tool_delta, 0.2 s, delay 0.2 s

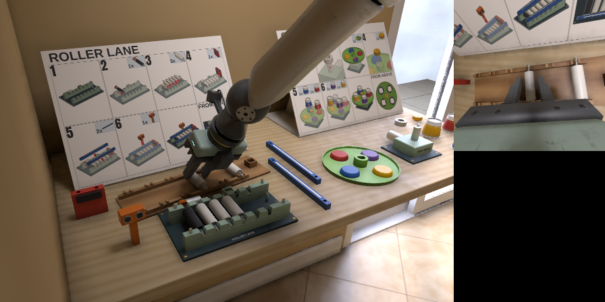R -61 393 643, -45 83 32, 81 23 54, 32. Base. Camera 425, 0 47 88, 100 -1 0

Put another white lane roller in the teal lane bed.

R497500504500500500500 B500500500
